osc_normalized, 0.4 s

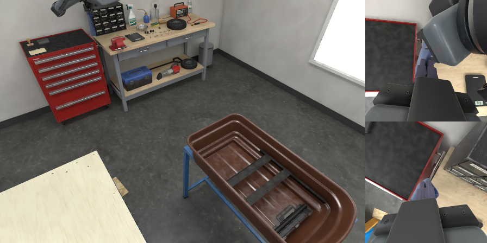R 516 -161 1217, 39 12 -91, 29 -96 0, 3. L 450 -124 1229, 59 -33 -74, -48 -88 0, 7. Base. Camera -1779 1496 2049, 40 -62 -68, -84 -55 0

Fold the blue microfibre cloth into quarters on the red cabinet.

[0.002, -0.001, -0.132, 0.000, 0.000, 0.000, 0.98, 0.003, 0.007, -0.130, 0.000, 0.000, 0.000, 0.88, 0.000, 0.000, 0.000]
